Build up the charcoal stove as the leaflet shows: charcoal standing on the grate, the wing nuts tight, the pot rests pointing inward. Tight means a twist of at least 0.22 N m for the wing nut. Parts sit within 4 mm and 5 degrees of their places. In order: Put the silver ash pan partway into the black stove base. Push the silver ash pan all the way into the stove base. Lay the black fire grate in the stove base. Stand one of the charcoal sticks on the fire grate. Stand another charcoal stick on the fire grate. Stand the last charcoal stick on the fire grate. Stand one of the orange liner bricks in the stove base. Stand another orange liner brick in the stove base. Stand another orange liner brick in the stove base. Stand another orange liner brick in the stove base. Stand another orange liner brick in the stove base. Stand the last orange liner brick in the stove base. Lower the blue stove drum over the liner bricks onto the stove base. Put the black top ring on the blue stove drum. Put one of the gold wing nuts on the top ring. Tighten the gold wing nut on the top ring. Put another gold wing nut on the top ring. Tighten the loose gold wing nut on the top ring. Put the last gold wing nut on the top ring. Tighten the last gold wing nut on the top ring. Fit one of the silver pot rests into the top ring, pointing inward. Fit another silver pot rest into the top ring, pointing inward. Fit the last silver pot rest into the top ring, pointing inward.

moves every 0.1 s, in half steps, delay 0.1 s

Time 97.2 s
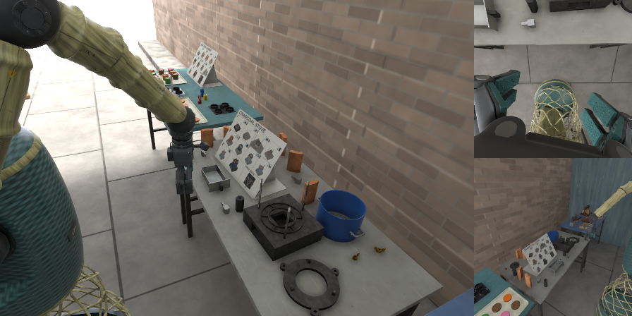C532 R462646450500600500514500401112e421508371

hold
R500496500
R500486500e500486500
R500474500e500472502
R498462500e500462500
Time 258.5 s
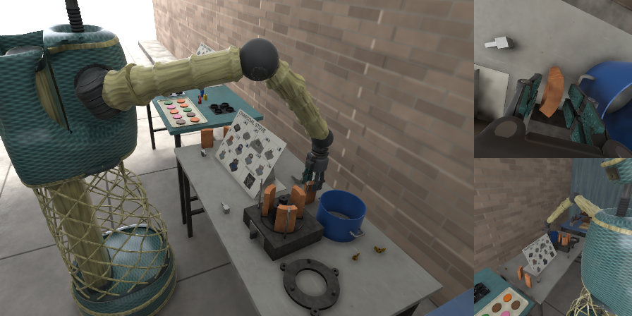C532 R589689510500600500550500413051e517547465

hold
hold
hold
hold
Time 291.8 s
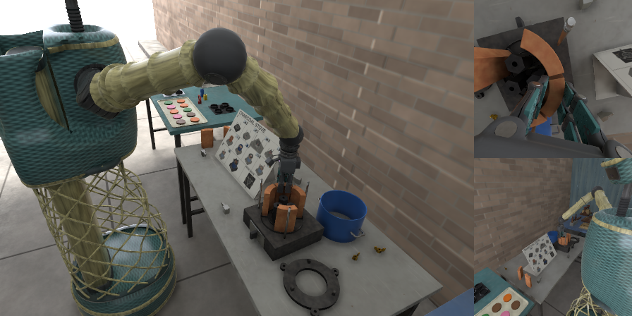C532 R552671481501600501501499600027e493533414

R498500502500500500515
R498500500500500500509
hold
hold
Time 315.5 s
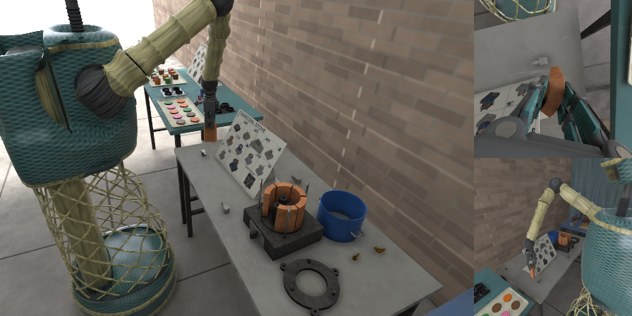C532 R470668609500600501518499598027e481509540

R543454399498578502500e477430436
R545462397498580500500e475436442
R546464393498580500500e473442442
R546466393498580500500e473446442
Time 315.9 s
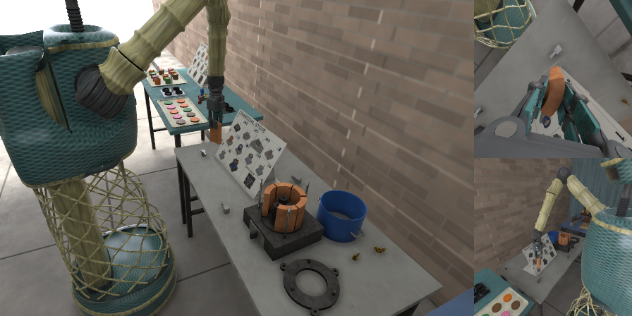C532 R478660590500600501565500576027e478498529

R547466395498582500500e475452440
R547466397498580500500e475456440
R547466395498580500500e475458440
R545466395498580498500e475462440
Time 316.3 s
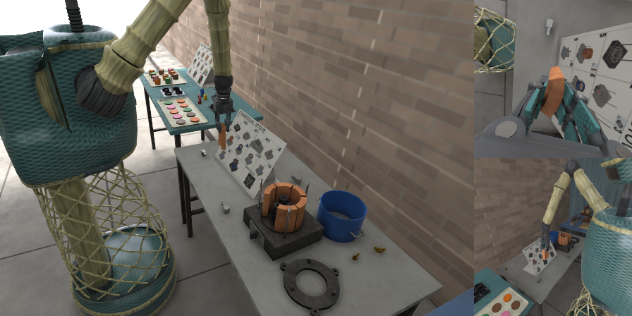C532 R490652564499600501598500518027e471485512

R547464395498580498500e475464440
R547464395498580500500e475468442
R547466395500580500500
R549466395500582500500
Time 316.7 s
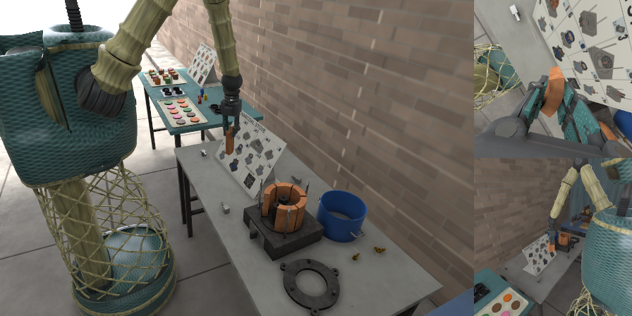C532 R499645544500600501594500466027e468479501

R549466395498580500500
R547464395498580500500
R545466395498580500500
R546466393498582500500
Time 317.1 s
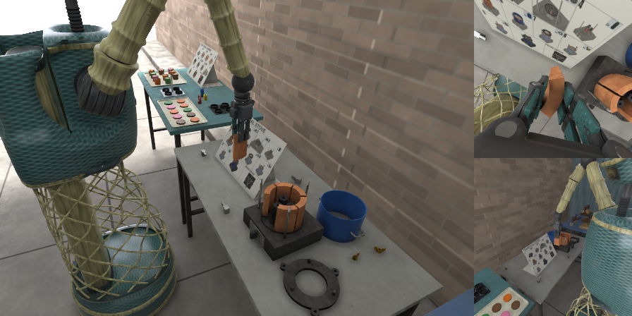C532 R509638520500600501557501418027e463474488

R547466395498582500500
R549466397498580500500
R549470397498580500500
R550478393498582500500
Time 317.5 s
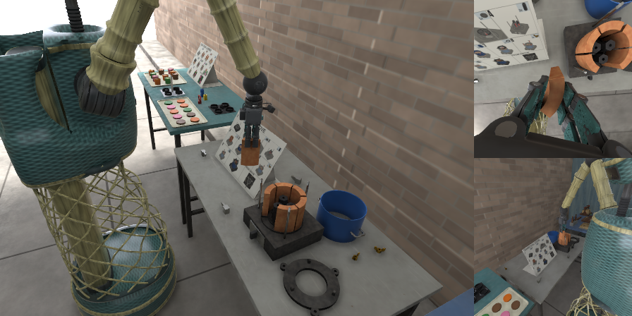C532 R519631497500600501498501400027e458471481

R550488391498582500500
R550500393498580500500
R543514401498574500500
R537528415498564500500e548532499
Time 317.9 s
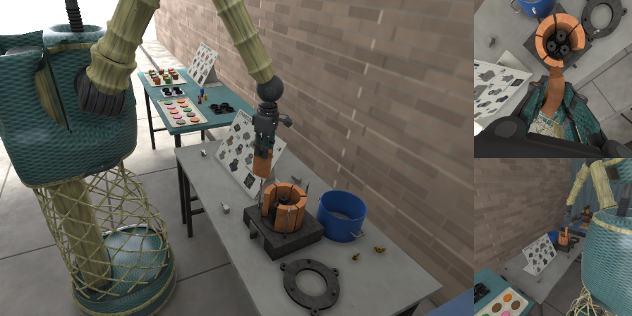C532 R531629471500600502435501424027e463474479

R529538436496550500500e550534497
R521538454498534500500e544532497
R510530474498520498500e530524498
R504518488498510498500
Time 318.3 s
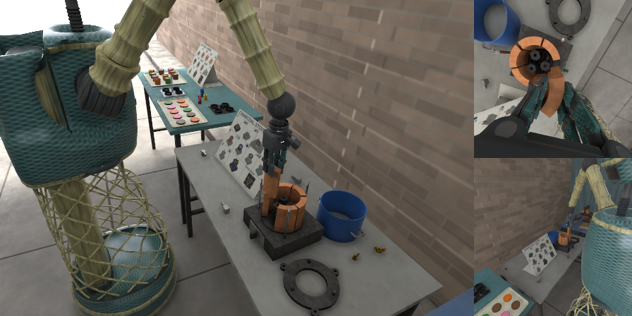C532 R537637459500600501414500448027e471480478

R500508496500504500500
R500502500500502500500
hold
hold
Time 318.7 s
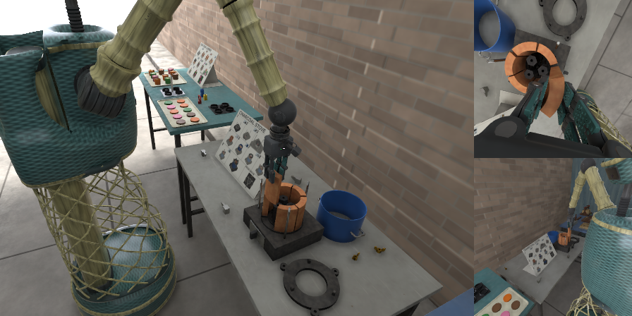C532 R537640457500600500412500453027e474482477

hold
hold
hold
R498496502
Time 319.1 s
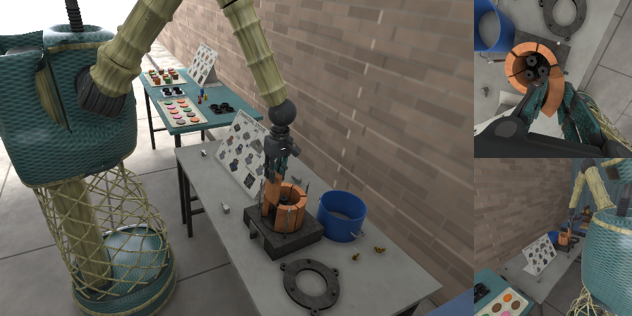C532 R537640457500600500412500453027e474482477

R496494502
hold
hold
hold
hold
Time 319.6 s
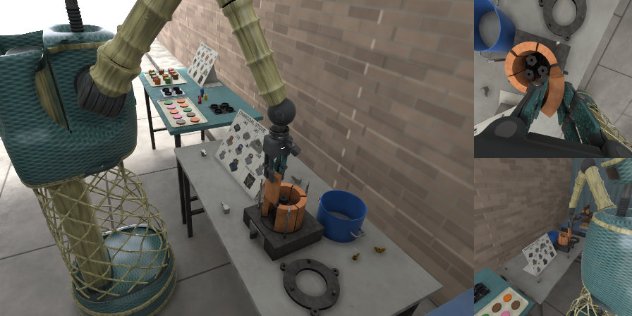C532 R537640457500600500412500453027e474482478

R500514502
R500530502
R500550500
R500564500
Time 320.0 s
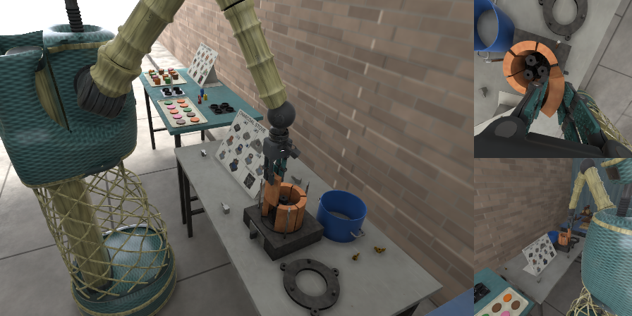C532 R537645457500600500412500453027e478486476

R498570500
R498568502
R498556502
R498542500
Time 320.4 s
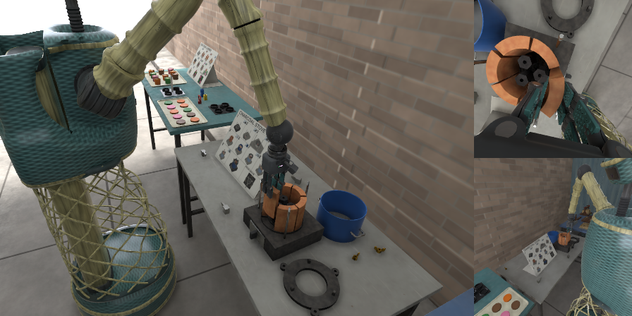C532 R537660457500600500412500453027e488495474

R498528500
R498516500
R498506502
R498502502
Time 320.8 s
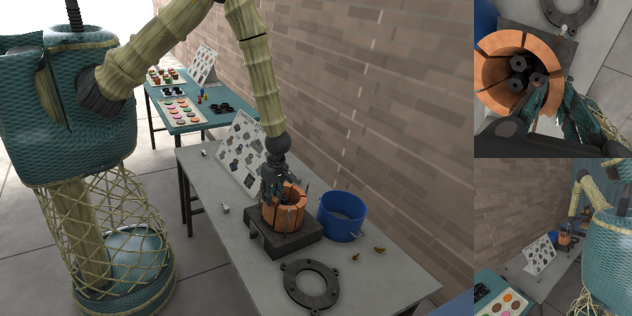C532 R537667457500600500412500453027e491499472

hold
hold
hold
R498504502
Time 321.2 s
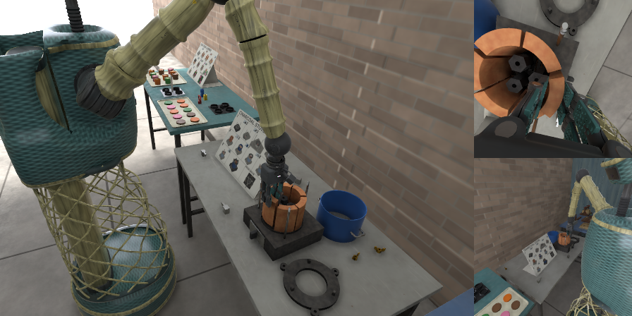C532 R537667457500600500412500453027e491499472

R498512502
R500516500
R500512500
R498508502
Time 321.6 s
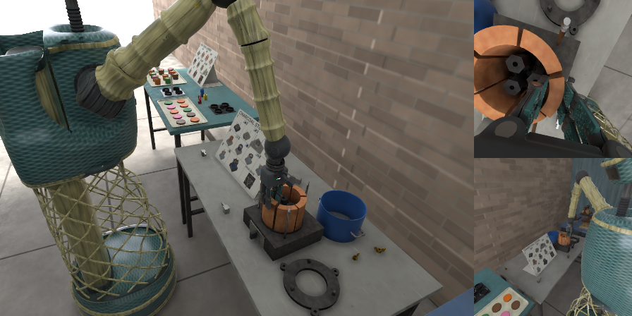C532 R537670457500600500412500453027e493501472

R498504502
R498502500
R498500500
hold
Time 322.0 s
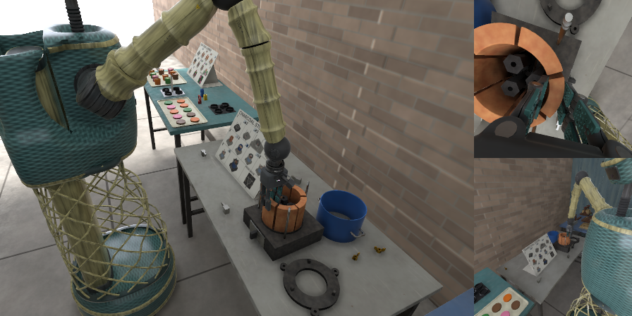C532 R537672457500600500412500453027e494502471

hold
hold
R498502500500500500514
R498502500500500500509
hold
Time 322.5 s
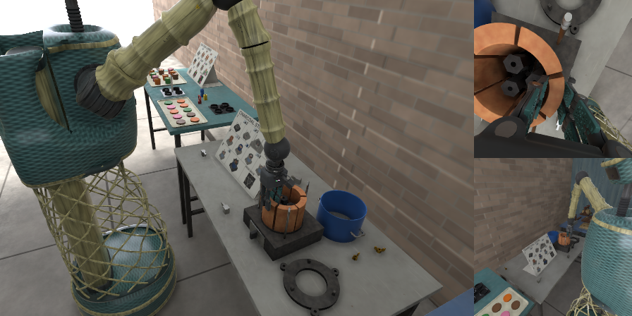C532 R537672457500600501412501453041e494502471

hold
hold
hold
hold
hold
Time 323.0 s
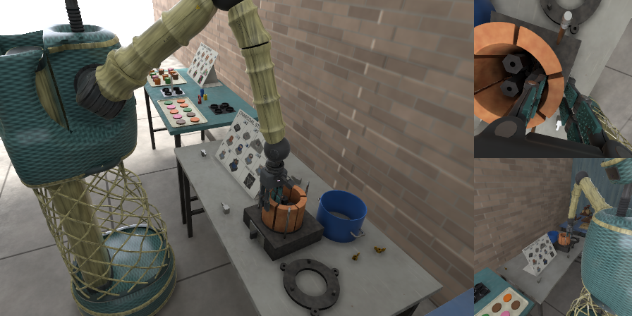C532 R537672457500600500412500453036e494502471

R500480502
R500458502500500500540
R504434506500500500540
R514422514498500500540
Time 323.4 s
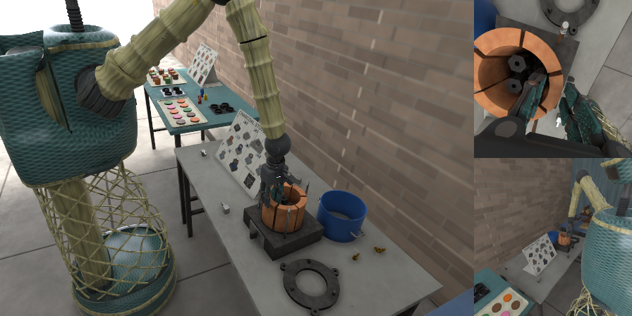C532 R537664458500600501412501453036e490497473

R546426535496500498540
R575442557494502498540
R589460567492504498540
R595472569490502496525
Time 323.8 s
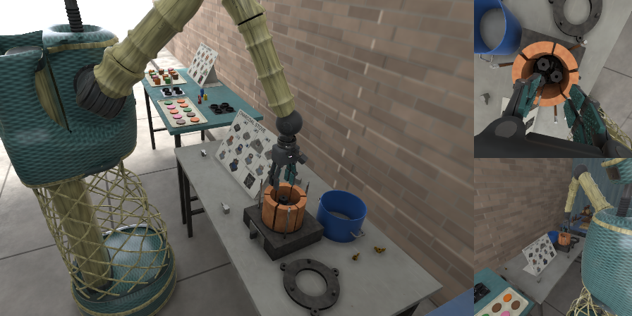C532 R549651466502600497411500454067e486492485

R593480571490502496500
R593486575492502494500
R597496577492502494500
R597506575492502496500
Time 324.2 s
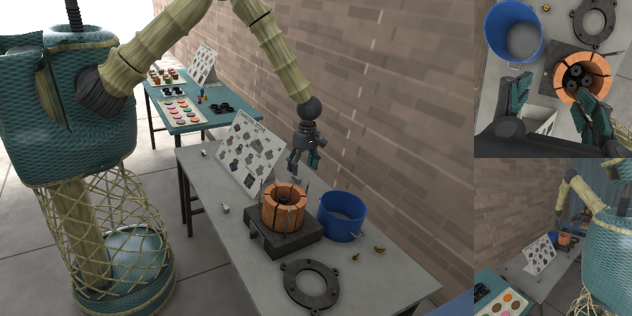C532 R569647482505599490410500455080e489499506

R595526571492502496500
R585544563492502494500
R573558553494502494500
R557562541496502496500
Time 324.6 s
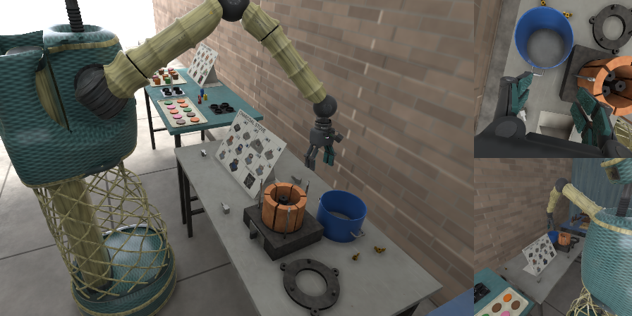C532 R591656499506598483410499457080e498521525

R542558529496502496500
R530550518
R518536510
R510522504
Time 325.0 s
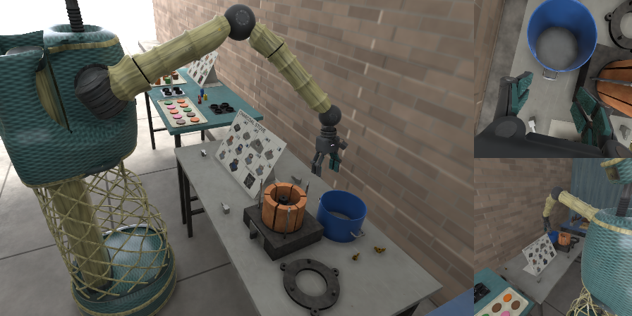C532 R598667504507598481409499458080e503534529

R504512502
R500506502500500498500
hold
R500498498
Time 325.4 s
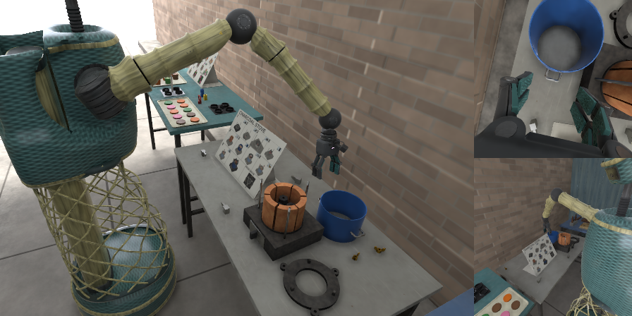C532 R599669504508598481409500458080e503535529

hold
hold
hold
hold
R500516496
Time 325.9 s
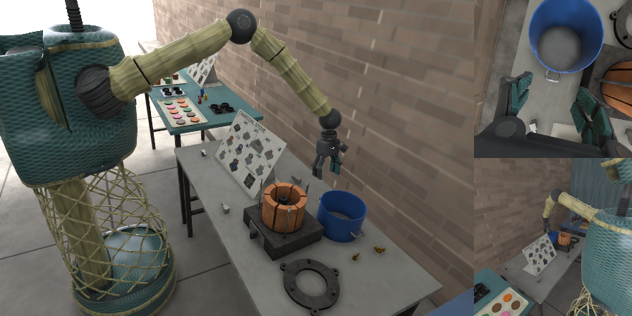C532 R599669504508598481409500458080e503535529

R502534492
R504554490
R508564490
R506574490
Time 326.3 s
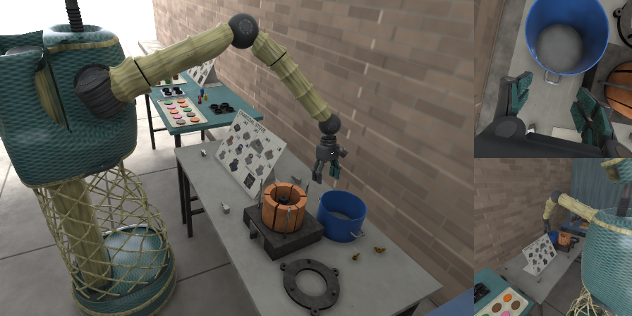C532 R600676502508598481409500458080e506540528

R504578490498500498500
R502578490
R502572494
R502560496
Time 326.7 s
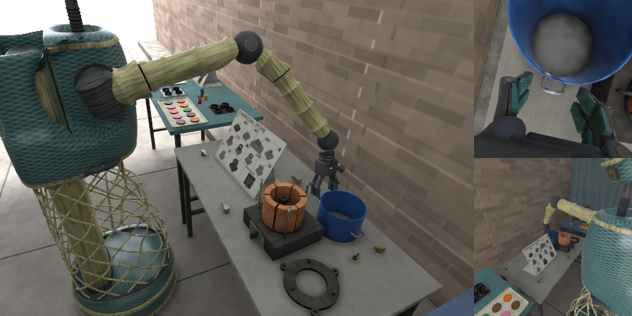C532 R601693500508598480409499458080e511553527

R500550498
R498534500
R498522500
R500510500
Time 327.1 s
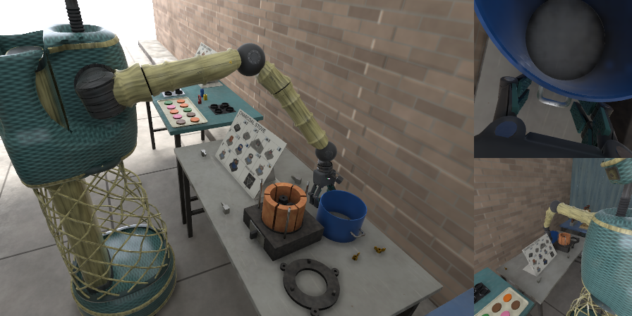C532 R601705499508598480409499458080e513563526

hold
hold
R498498500500500500460
R498498500500500500460
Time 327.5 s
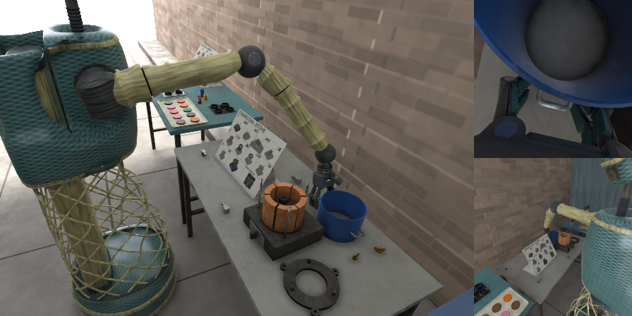C532 R601706499509598481409500458080e513564526

R500498502500500500460
R500498502500500500472
hold
hold
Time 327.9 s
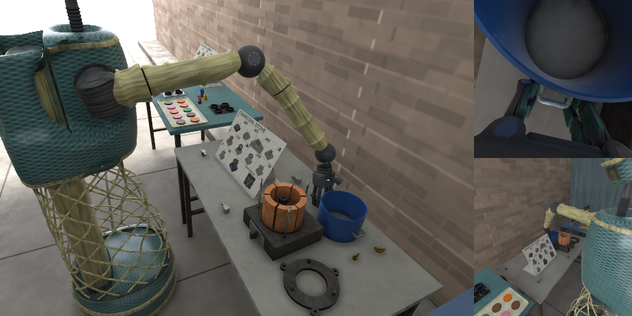C532 R601706500509598480409500458050e513564526

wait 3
R500488500
R500472500
R500450498
R498432498
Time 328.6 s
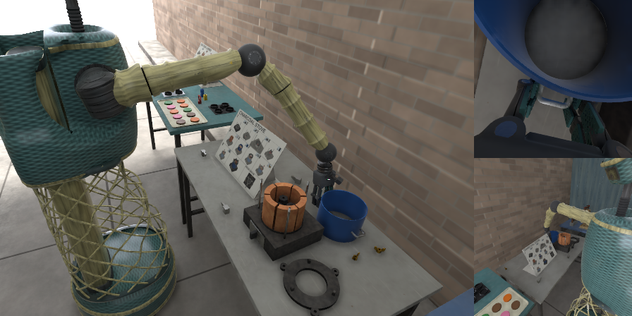C532 R601704500508598482409500458050e513561525

R498410502496500498500
R498400502
R498392500
R498390500
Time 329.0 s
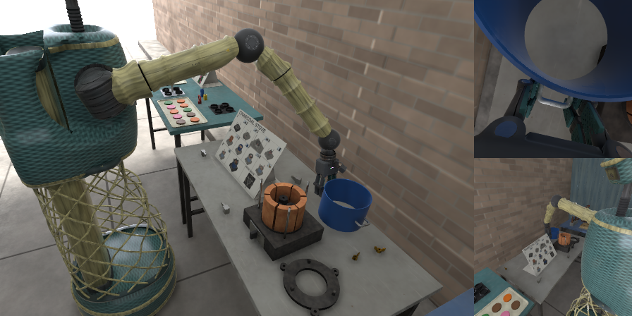C532 R601687499509598482409500458050e510548525

R498384500
R494384500
R486386500
R472390498
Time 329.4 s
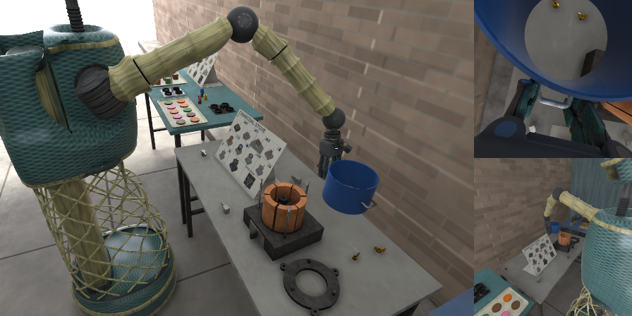C532 R601663499508598483409500458050e503531525

R446408493
R420432491
R402462489496498498500
R394484487
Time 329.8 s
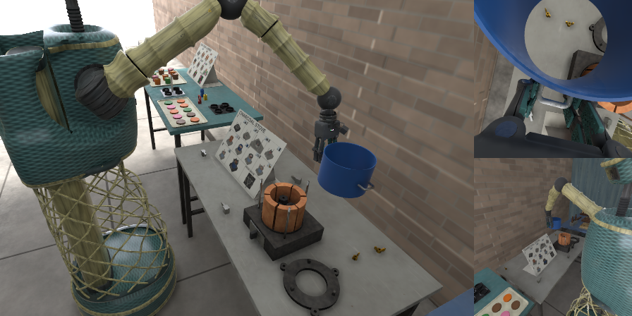C532 R590645498509598482409501458050e492512526

R392496484
R392498484494500502500
R392498484
R396498487496498500500
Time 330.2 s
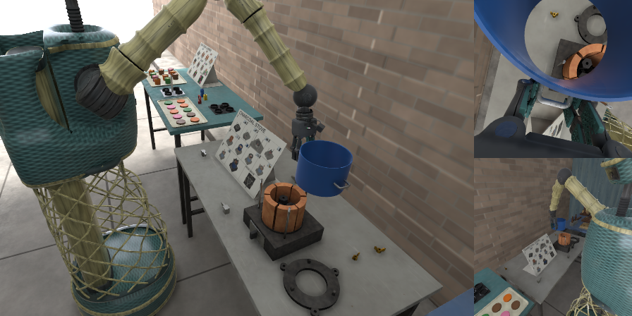C532 R567643494509598482410501457050e481500527

R408498489
R422502491496500500500
R440510493
R454516497
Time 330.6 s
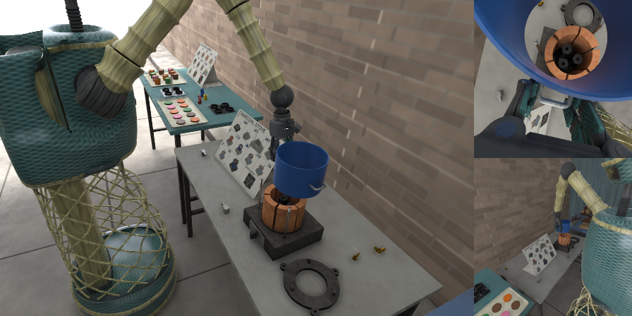C532 R547644492510598482410501456050e473491526

R470514498
R482510498
R492504498
R496500500494500498500
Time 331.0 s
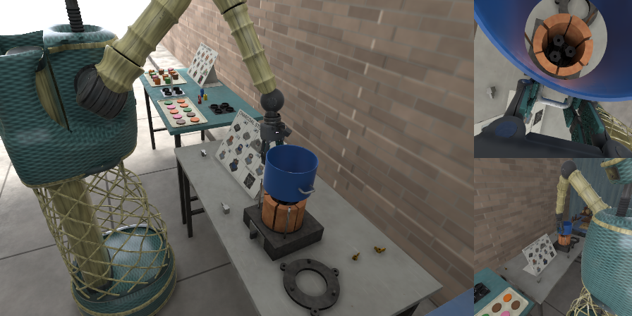C532 R540647491509598482410500456050e472491525

hold
hold
hold
R498498498496500498500
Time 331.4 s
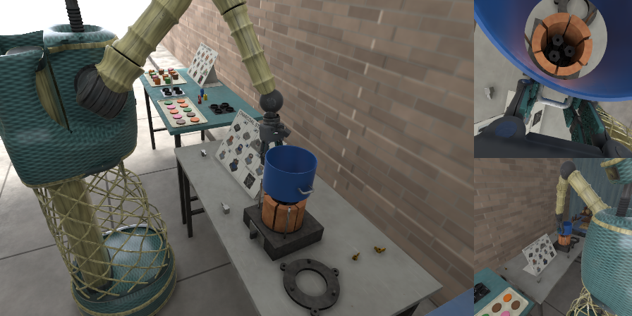C532 R539648491509598481410500456050e472491527

hold
hold
R500514500494498496500
R500534498
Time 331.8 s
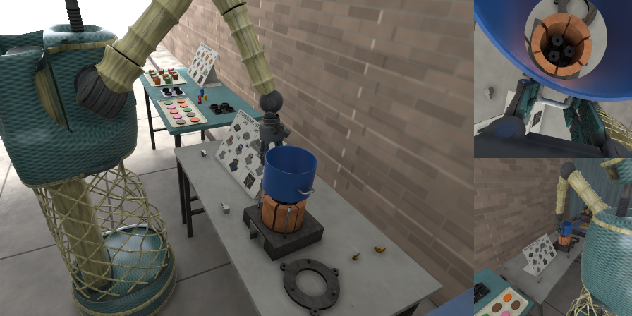C532 R539648491509598480410500456050e472491527

R500558498
R502574498
R500586498
R500586500
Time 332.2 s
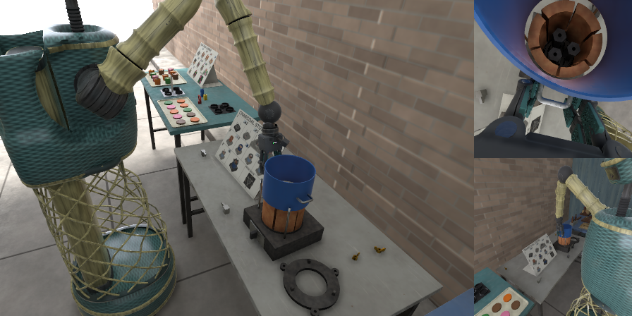C532 R539661490510597479410500456050e481499527

R500582502
R500570502
R498552502
R498536502
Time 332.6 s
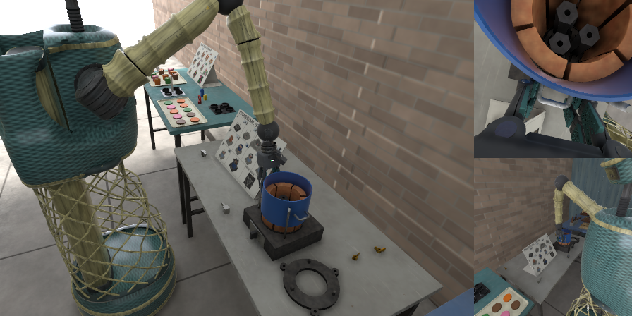C532 R540681490510597479410500456050e494515526

R498522500
R498512500
R498508500
R498508500
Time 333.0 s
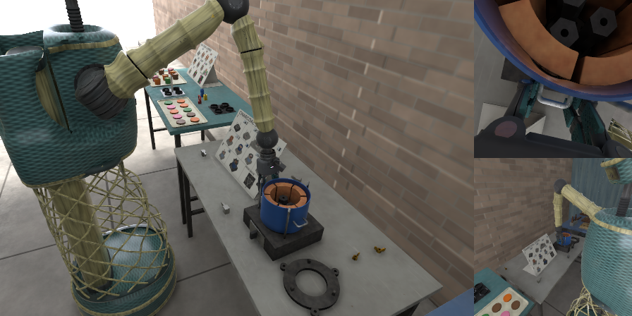C532 R540686490510597479410500456050e496518526

R498506500
R500506500496500498500
hold
R500500500
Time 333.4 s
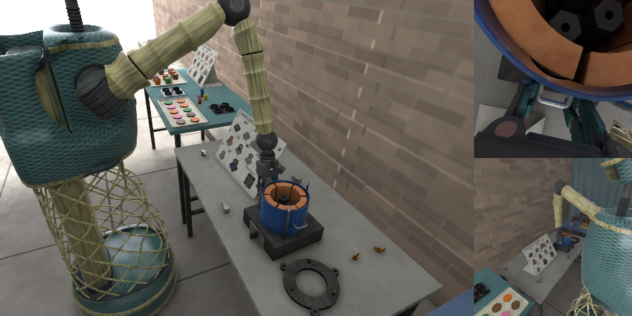C532 R539688490510597479410500456050e497520526

hold
hold
R500500500
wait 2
R500504500500500500514
